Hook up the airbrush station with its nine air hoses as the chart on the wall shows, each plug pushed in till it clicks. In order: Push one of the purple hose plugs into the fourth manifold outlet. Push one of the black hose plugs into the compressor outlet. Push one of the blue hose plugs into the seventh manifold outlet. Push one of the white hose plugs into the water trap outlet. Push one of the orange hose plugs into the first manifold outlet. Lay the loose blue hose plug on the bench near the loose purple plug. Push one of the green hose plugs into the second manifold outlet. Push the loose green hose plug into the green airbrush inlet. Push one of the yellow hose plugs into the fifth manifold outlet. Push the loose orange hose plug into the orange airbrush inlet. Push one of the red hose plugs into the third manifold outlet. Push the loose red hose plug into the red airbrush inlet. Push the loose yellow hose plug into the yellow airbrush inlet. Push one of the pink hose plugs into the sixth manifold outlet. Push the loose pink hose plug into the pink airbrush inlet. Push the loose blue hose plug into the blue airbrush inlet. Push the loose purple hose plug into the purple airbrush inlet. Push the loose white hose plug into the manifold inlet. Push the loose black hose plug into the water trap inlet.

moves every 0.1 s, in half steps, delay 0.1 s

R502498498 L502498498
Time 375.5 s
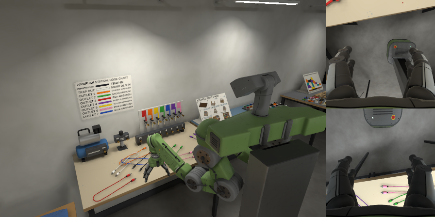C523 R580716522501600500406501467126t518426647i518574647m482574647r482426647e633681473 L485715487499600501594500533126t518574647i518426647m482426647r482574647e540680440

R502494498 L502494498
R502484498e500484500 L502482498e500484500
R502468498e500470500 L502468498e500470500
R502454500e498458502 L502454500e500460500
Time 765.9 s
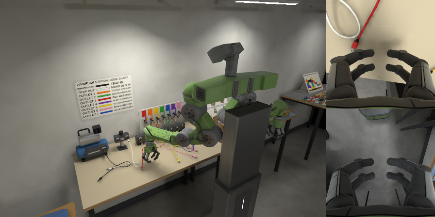C523 R703699568500600499458501591025t518479631i518521630m482521631r482479631e636664547 L471735548499600501573500568025t519520631i518479631m482479630r482520630e532658503

hold
L500500500
hold
L500498498500502502500
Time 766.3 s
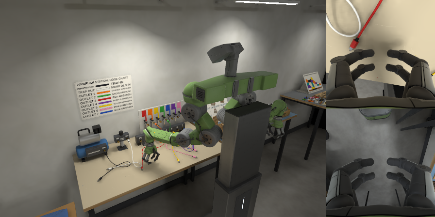C523 R703699568500600499458501591025t518479631i518521630m482521631r482479631e636664547 L471736548499600501572500569025t519520631i518479631m482479630r482520630e532658503

L492490492500514500500e502504498
L480480482500528500500
L461476463500550500500
L443480445500568500500
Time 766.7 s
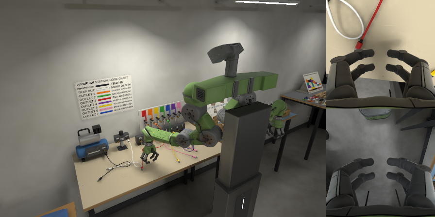C523 R703699568500600499458501591025t518479631i518521630m482521631r482479631e636664547 L468734545499600501582500557025t519520631i518479631m482479630r482520630e531658503

L439496441500568500500
L447514447500556500500
L467522467500536500500
L486520484498516502500
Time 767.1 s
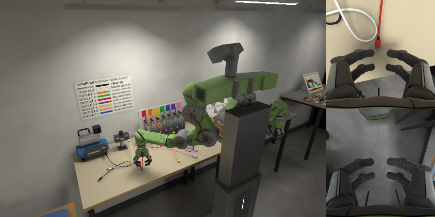C523 R703699568500600499458501591025t518479631i518521630m482521631r482479631e636664547 L457734534500600502599500515025t519520631i518479631m482479630r482520630e526660503

L498512494498504502500
hold
hold
hold
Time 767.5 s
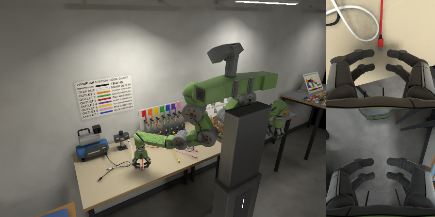C523 R703699568500600499458501591025t518479631i518521630m482521631r482479631e636664547 L456736533500600501599500511025t519520631i518479631m482479630r482520630e525662503

L500512494e498494500
L498528492502500500500
L498540492
L500546494
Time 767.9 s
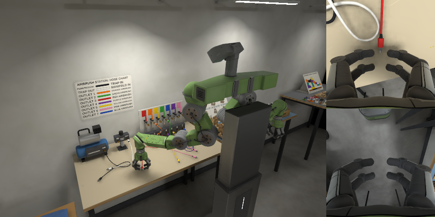C523 R703699568500600499458501591025t518479631i518521630m482521631r482479631e636664547 L455740532500600502599500511025t519520631i518479631m482479630r482520630e525661503

L500540500
L498526510
L498512520
L497504528
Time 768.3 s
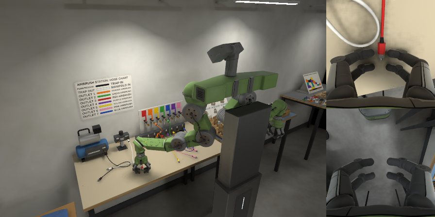C523 R703699568500600499458501591025t518479631i518521630m482521631r482479631e636664547 L455747533500600502599500511024t519520630i518480630m482479630r482520630e523664503

L499504532
L497504532m500500501r500501501
L495504532t500501501
L497504532t500497501i500502501m500502501r500498501
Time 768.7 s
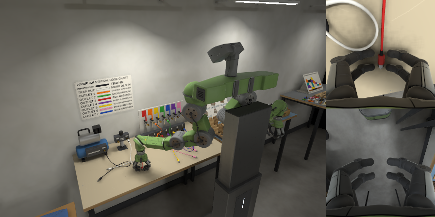C523 R704699568500600499458501591025t518479631i518521630m482521631r482479631e636664547 L454748540499600502599500511024t518520630i518480630m482480630r482520630e521664506

L498506524t500495501i500504501m500504501r500496501
L500506514i500505500m500504500
Lt500497500i500505500m500505500r500496500
Lt500498500i500505500m500505500r500496500
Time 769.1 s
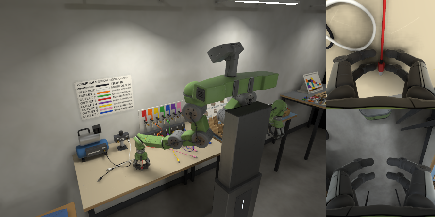C523 R704699568500600499458501591025t518479631i518521630m482521631r482479631e636664547 L454748544499600502599501511014t518515630i518485630m482484630r482516630e519664508

Lt500498500i500505500r500496500
Lt500498501i500504501m500499501r500501501
Lt500497501i500504501
Lt500497500i500505500
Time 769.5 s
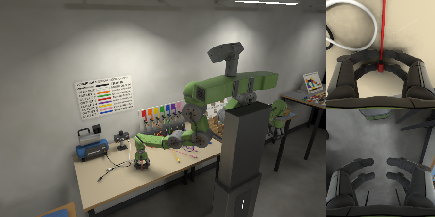C523 R704699568500600499458501591025t518479631i518521630m482521631r482479631e636664547 L454748544499600502599501511007t518513630i518489630m482486630r482515630e519664508

Lt500496500i500505500
Lt500496500i500505500
Li500505500
L502506498t500496500i500505500
L502504498t500498498i500505497m500504498r500496498
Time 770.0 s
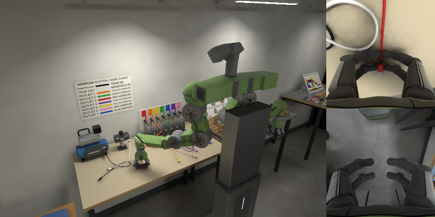C523 R704699568500600499458501591025t518479631i518521630m482521631r482479631e636664547 L454747544499600502599501511000t518509631i518493631m482485631r482515630e519664508

L502500498t500491493i500515489m500515491r500485491
L502498492t500485488i500524481m500524484r500476484
L502494486t500482486i500526478m500525482r500475482
L504494482t500483488i500525480m500523485r500477485
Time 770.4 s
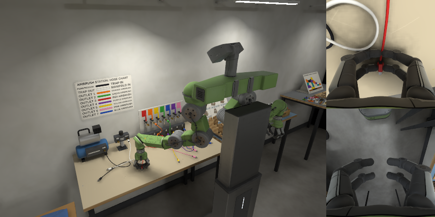C523 R703699568500600499458501591025t518479631i518521630m482521631r482479631e636664547 L454747544499600502599500511000t519508630i518495630m482488628r482512628e519664508

L502490480m500524484
L504484482
L502476486i500525480r500476484
L502474492t500483487
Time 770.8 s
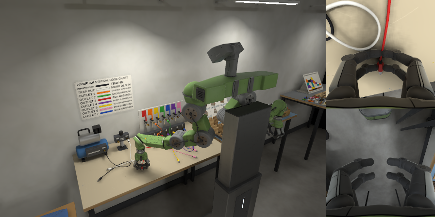C523 R703699568500600499458501591025t518479631i518521630m482521631r482479631e636664547 L454744540499600502599500511000t519508630i518495630m482488629r482512629e521663506

L500474498
L500484500m500525483
hold
L500498498
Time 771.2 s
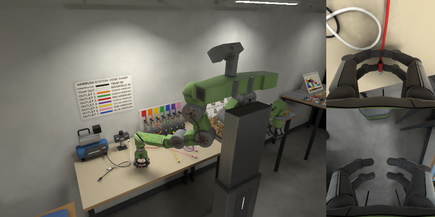C523 R703699568500600499458501591025t518479631i518521630m482521631r482479631e636664547 L454740539499600502599500511000t519508630i518495630m482488629r482512629e522662505

hold
Li500525480
hold
hold
hold
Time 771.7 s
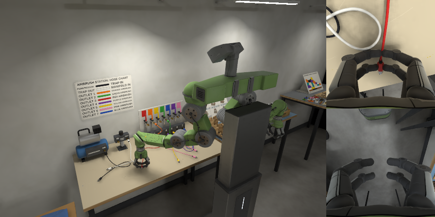C523 R703699568500600499458501591025t518479631i518521630m482521631r482479631e636664547 L455740539499600502599500511000t519508630i518495630m482488629r482512629e522661505

L502488506500514500500
L504472514500530500500
L507450526500550500500m500525482e504496504
L513436536500568500500i500525480r500475482e504496508
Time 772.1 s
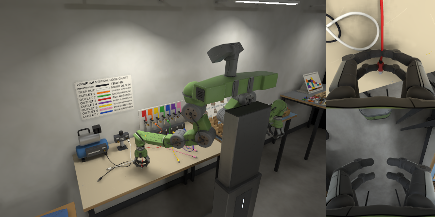C523 R703699568500600499458501591025t518479631i518521630m482521631r482479631e636664547 L455737541500600502600500501000t519507630i518496629m482488629r482512629e522661506

L517428550500580500500
L519430558500586498500
L521432564500588498500
L523434566500588498500
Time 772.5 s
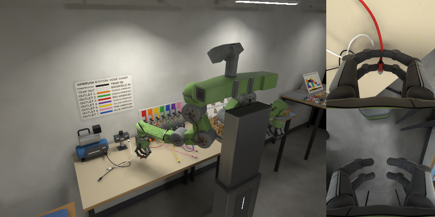C523 R703699568500600499458501591025t518479631i518521630m482521631r482479631e636664547 L458723551500600502585501447000t519507630i518496629m482488629r482512629e522658508

L521436568500588498500
L521438566500586498500
L523438568500586500500
L523438568500586500500
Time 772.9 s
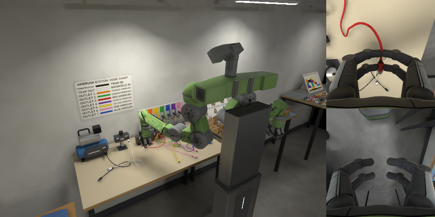C523 R703699568500600499458501591025t518479631i518521630m482521631r482479631e636664547 L463708567502600501527500404000t519507630i518496629m482488629r482512629e519653517

L525442570500586498500
L525446570500586498500
L527454577502586500500
L528464581502584500500
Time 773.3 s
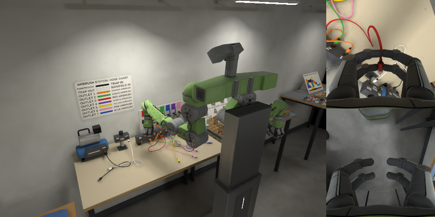C523 R703699568500600499458501591025t518479631i518521630m482521631r482479631e636664547 L468697581502600499470500405000t519507630i518496629m482488630r482512629e517649524

L526480581500580500500
L521496576502572500500
L509518566502552500500
L495532554502532500500
